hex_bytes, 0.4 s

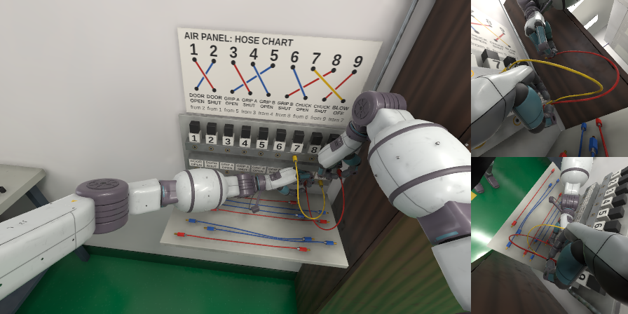R 356 466 501, 51 85 13, -85 48 22, 0, tips 25 45 133, 27 72 135, 9 56 78. L 301 599 570, 87 49 9, -49 87 -7, 4, tips 25 -41 134, 26 -76 136, 9 -54 92. Base. Camera 708, 3 63 78, 100 -4 0

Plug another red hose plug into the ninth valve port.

800800800800800800FF67ED7FC803800800800800800800800800800800800800FFF7FC7BC80481183C801800800800800800800
